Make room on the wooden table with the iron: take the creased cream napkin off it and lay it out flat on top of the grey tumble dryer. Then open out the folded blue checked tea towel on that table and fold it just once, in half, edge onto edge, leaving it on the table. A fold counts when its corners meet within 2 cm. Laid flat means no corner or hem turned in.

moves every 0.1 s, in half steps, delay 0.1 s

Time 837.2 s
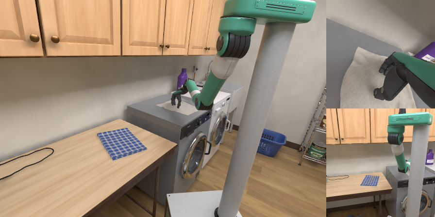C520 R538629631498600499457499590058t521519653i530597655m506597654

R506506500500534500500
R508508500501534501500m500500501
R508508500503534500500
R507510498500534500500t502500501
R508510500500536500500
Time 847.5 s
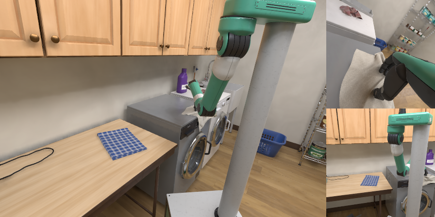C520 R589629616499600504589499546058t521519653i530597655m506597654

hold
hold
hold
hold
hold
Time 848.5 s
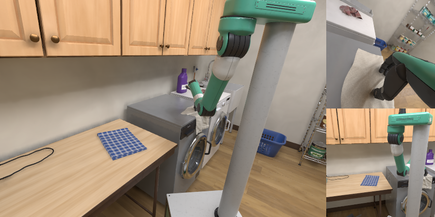C520 R590629616500600503589499546058t521519653i530597655m506597655

hold
Rm499501500
hold
hold
Rm500501500
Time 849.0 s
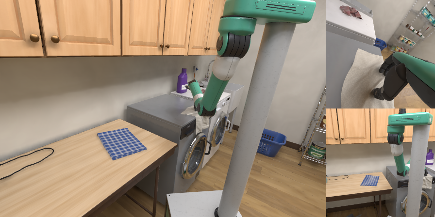C520 R589629616500600503589499546058t521519653i530597655m505597654

hold
hold
hold
hold
R497510500
R490510505m501501501
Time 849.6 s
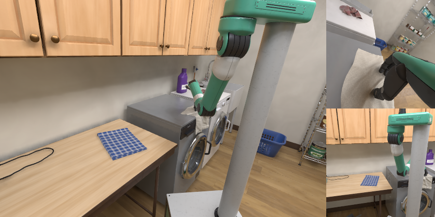C520 R589629616499600503589499546058t521519653i530597655m505598654

R483510509499502499500
R479510510t502499501
R474510513
R468510516499498499500m500499500
R462510519t503498501
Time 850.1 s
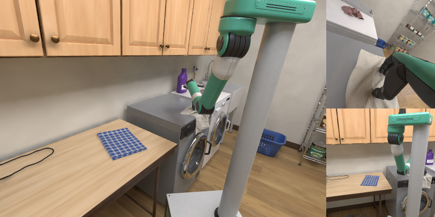C520 R584629620500600502589499546056t519521653i530597655m506598655

R460510520t503497501
R460508520501498499500t504496501
R458508521
R458510521t504496500
R460510522500498500500t504496500
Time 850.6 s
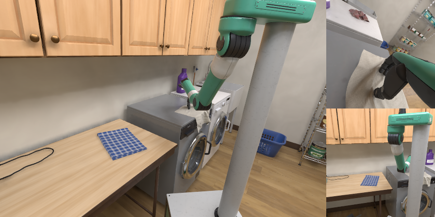C520 R573629626500600502588499547057t520520654i530597655m506598655

R461508521
R461508521501498499500t504497500
R458508521
R458508521501498499500
R460508520
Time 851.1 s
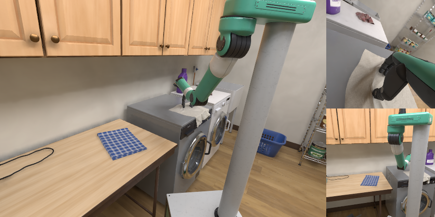C520 R563629633500600502587499549059t523517653i530597655m506597655

R460508520501498499500t502499500
R460508522t501499500
R460508522500498500500
R460508520t501500500
R460508520501498499500
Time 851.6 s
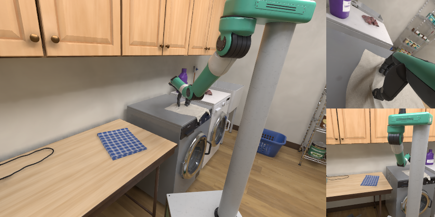C520 R552629639500600502587499550059t522518653i530597655m506597654

R461508521
R461508521500498500500t500499500m499500500
R460508520
R460508520501498499500t500499501
R461508521m500501500
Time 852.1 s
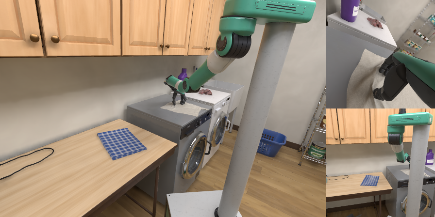C520 R541629645500600502586499552058t521519653i530597655m505597654

R464508518500498500500t502499501
R475508512m501500500
R489508503
R496508499t503498500
hold
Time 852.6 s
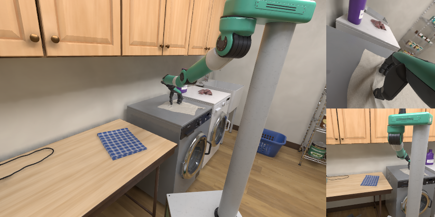C520 R536629649500600502585499552057t520519653i530597655m506597654

Rt504498500
hold
hold
R500488497t502499501
R501468496
R510444495t499501500
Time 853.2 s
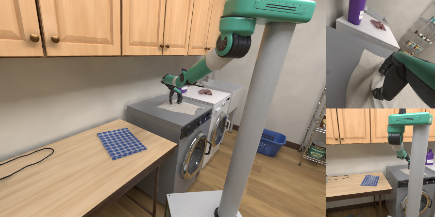C520 R536626648500600502585499552059t523517654i530597655m506597654

R524432492500498500500
R549442486499492499500t498501499
R574460479499486499500
R590474475499484499500t499500500
R597480473499484499500
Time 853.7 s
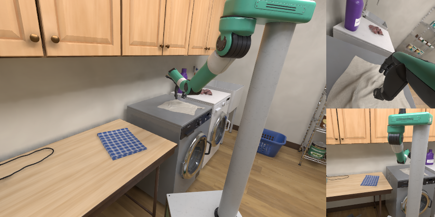C520 R551612644500600502580499560058t522518653i530597655m506597654

R600482473499484499500
R597484473499484499500
R597484473499484499500
R597482473499486499500
R597482473499486499500
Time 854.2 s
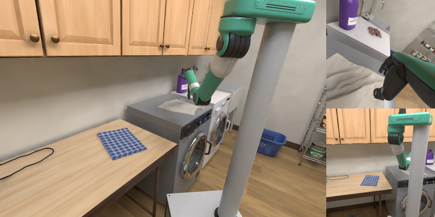C520 R578607636501600502570498572058t522518653i530597655m506597654

R594484473499484499500
R590484475499486499500
R583484476500488500500
R563488483500490500500
R542494487499494499500
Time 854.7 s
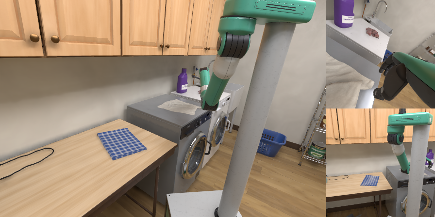C520 R601603629501600501560499580058t522518653i530597655m506597654

R518496495
R506498500
R500498500500500500500
R500500500
R499502501500498500500t500503500i500497500m500497500
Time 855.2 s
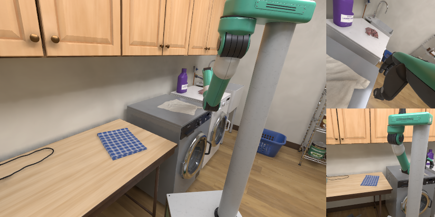C520 R604602628501600501559499581058t522518653i530597655m506597654

R497506506500492500500t500508500i500492500m500492500
R497514509503484500500t500512500i500488500m500488500
R495522514504476501500t500511500i500488500m500488500
R492528517504470501500t500510500i500495500m500495500
R493528519506466500500t500503500i500495500m500495500
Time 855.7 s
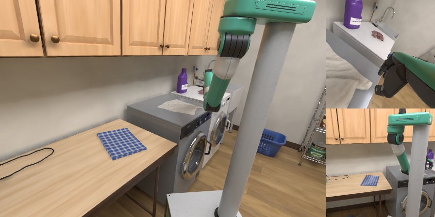C520 R603607631500600503543497590032t522531653i530584655m506584654

R493530519507466501500t500503500
R493530519507466501500t500502499i500497499m500498499
R493530519506466500500t501512497i500492498m500496499
R492530520506466500500t500502500i500499500m500499500
R495530520506468503500t500506499i500496500m500498500
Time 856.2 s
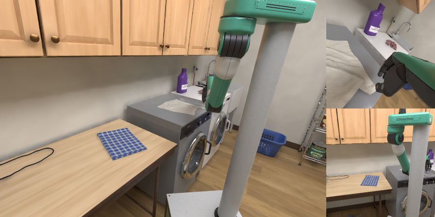C520 R601616637499600508511492599017t522540652i529577653m506579654

R495530520506468503500t499495501i500504501m500501500
R493528519507468501500m500501501
R495522514506474500500
R496514510503482500500t500498501
R499506504501490501500
